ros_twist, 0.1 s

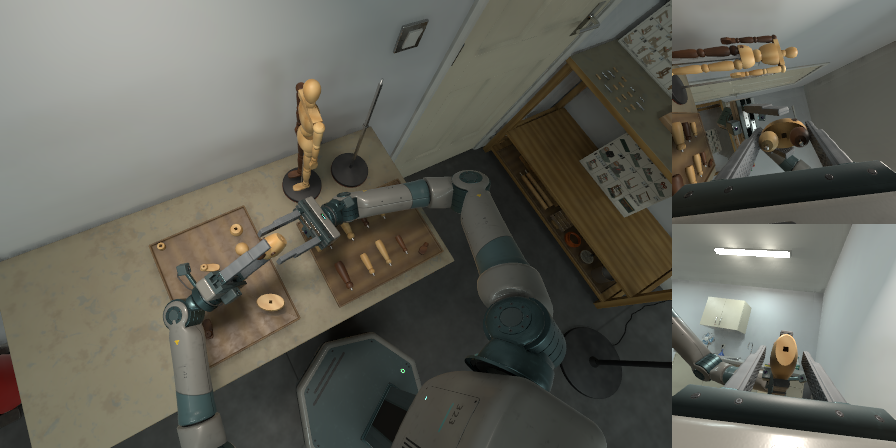R 566 -162 280, 30 87 38, 94 -34 4, 66. L 569 -155 279, -33 -86 38, 9 37 92, 79. Base. Camera 415 5 1028, 8 -37 -93, -84 -53 14

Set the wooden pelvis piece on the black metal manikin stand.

right_twist: {linear: {x: 0.000, y: 0.000, z: 0.000}, angular: {x: 0.00, y: 0.00, z: 0.00}}
right_gripper: {position: 0.066}
left_twist: {linear: {x: 0.000, y: 0.000, z: 0.000}, angular: {x: 0.00, y: 0.00, z: 0.00}}
left_gripper: {position: 0.075}
cmd_vel: {linear: {x: 0.000, y: 0.000}, angular: {z: 0.00}}
